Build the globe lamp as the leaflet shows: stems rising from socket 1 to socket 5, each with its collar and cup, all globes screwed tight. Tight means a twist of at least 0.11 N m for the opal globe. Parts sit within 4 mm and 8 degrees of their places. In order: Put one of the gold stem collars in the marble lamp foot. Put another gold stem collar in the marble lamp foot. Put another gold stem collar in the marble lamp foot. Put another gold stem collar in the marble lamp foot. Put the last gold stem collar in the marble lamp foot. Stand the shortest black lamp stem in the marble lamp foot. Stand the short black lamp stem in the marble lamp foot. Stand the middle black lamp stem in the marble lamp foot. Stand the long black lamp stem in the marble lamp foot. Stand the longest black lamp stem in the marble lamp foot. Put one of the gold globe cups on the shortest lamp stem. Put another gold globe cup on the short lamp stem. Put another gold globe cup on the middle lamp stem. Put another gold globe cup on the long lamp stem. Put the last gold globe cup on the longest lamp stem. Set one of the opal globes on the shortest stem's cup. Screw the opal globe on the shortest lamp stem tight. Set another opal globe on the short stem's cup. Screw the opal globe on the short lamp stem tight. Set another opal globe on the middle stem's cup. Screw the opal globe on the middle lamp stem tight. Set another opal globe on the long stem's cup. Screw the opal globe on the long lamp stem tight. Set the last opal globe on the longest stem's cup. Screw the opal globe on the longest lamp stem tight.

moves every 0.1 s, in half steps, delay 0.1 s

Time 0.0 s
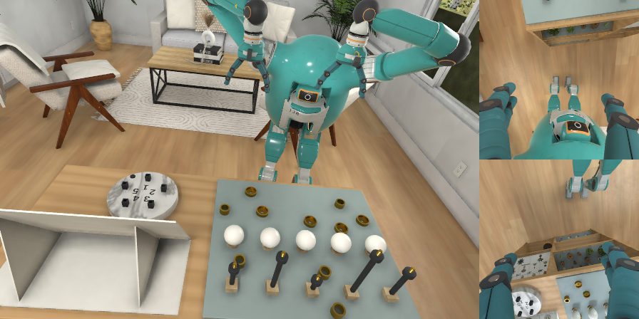C538 R517599488500600500598500482126t500425646i512574647m488574647e477539551 L594590472500600500402500519126t500575645i512426647m488426647e666548469

hold
R500492500 L501492501e499504496
R500476503497500500500e500480506 L501476504497500500500e493504490
R501458504e504458513 L501458504e490492493
R501446504497500500500e512442516 L500446506497500500500e490478501
R501442504499500501500e518440516 L500442503e490474507
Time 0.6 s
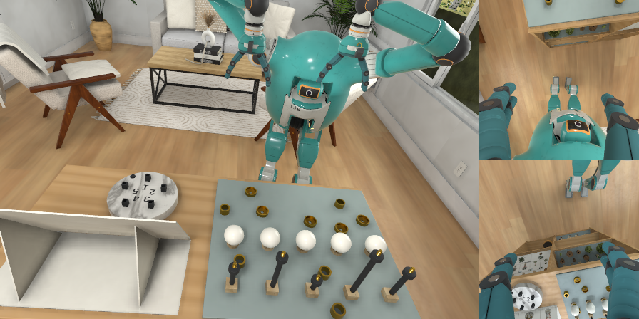C538 R517593488500600498598499482126t500425646i512574647m488574647e477534553 L594584473500600498402500519126t500575645i512426647m488426647e665548468

R500448503499500501500e519444515 L500450503500500500500e493472513
R499460501e518446513 L500462500e498472516
R499464501e522446512 L500464500e499474520
R499470499501500499500e527446508 L500470497e496478523
R497488494504500499500e530454499 L499488493503500500500e498488524
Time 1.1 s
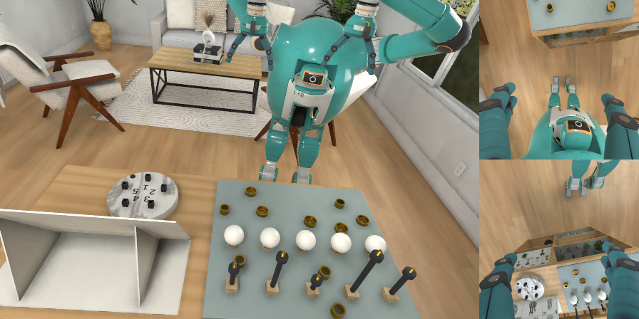C538 R518578489500600497598500482126t500425646i512574647m488574647e483518557 L594569474500600498402500519126t500575645i512426647m488426647e663540472

R497504491504500499500e519478491 L498506489506500500500e497506511
R499512493e503500489 Le497514497
hold
hold
hold
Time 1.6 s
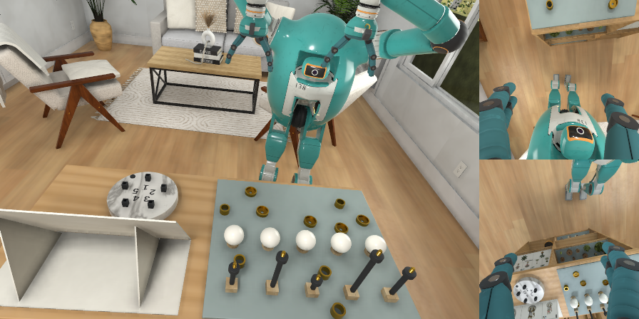C538 R517579487501600500598499482126t500425646i512574647m488574647e487513556 L594570472500600501402500519126t500575645i512426647m488426647e663541474

L501498504
B502498499
B506494497
B511490495
B515486494
